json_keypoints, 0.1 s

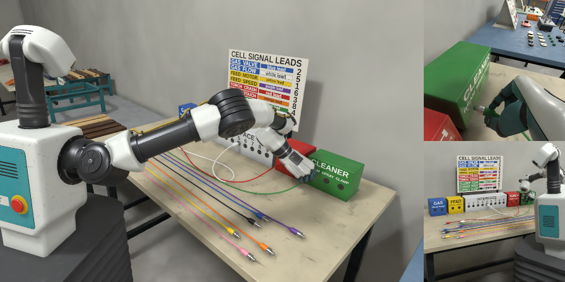R 473 -690 57, 42 -27 -87, -55 -83 0, 4, tips 16 33 125, 17 58 126, 6 45 63, -10 43 56, -22 42 51. Base. Camera -434 -605 587, 87 26 -42, 29 -96 1
{"arm": {"points": [422.9, -657.3, 160.8, 479.2, -680.5, 56.8, 466.2, -700.1, 56.8], "thumb": [16.0, 32.6, 124.6], "index": [16.5, 57.6, 126.1], "middle": [6.4, 44.7, 62.7], "ring": [-9.7, 43.0, 56.1], "little": [-21.8, 41.6, 50.7]}, "base": [0.0, 0.0, 0.000]}

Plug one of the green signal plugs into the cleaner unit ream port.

{"arm": {"points": [422.7, -662.1, 160.7, 479.0, -684.2, 56.6, 468.7, -701.4, 56.6], "thumb": [17.2, 42.4, 122.0], "index": [17.9, 47.4, 122.8], "middle": [6.3, 44.7, 62.7], "ring": [-9.9, 42.3, 55.9], "little": [-21.5, 41.7, 50.6]}}
